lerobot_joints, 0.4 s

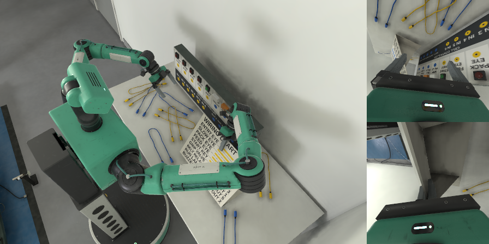R joints 114 44 -126 99 121 -96 139, 500 -301 1055, -51 -12 -85, 86 -10 -50, 3. L joints 76 61 -77 121 94 -55 -14, 534 159 1066, 22 -61 -77, 94 34 0, 110. Torso joints 687. Base. Camera -26 -627 2127, 37 43 -82, 77 -64 0
{"right_j1.pos": 113.9, "right_j2.pos": 44.3, "right_j3.pos": -125.5, "right_j4.pos": 98.9, "right_j5.pos": 121.5, "right_j6.pos": -96.5, "right_j7.pos": 138.6, "right_grip.pos": 3, "left_j1.pos": 76.1, "left_j2.pos": 60.9, "left_j3.pos": -76.6, "left_j4.pos": 120.8, "left_j5.pos": 93.6, "left_j6.pos": -55.2, "left_j7.pos": -13.6, "left_grip.pos": 100, "t1.pos": 687.2, "forward.pos": 0.0, "left.pos": 0.0, "turn_left.pos": 0.0}

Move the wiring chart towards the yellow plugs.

{"right_j1.pos": 115.5, "right_j2.pos": 47.0, "right_j3.pos": -126.8, "right_j4.pos": 98.6, "right_j5.pos": 116.3, "right_j6.pos": -100.2, "right_j7.pos": 127.0, "right_grip.pos": 0, "left_j1.pos": 76.1, "left_j2.pos": 61.0, "left_j3.pos": -76.6, "left_j4.pos": 120.8, "left_j5.pos": 93.5, "left_j6.pos": -55.2, "left_j7.pos": -13.6, "left_grip.pos": 100, "t1.pos": 687.6, "forward.pos": -0.1, "left.pos": 0.0, "turn_left.pos": 0.0}
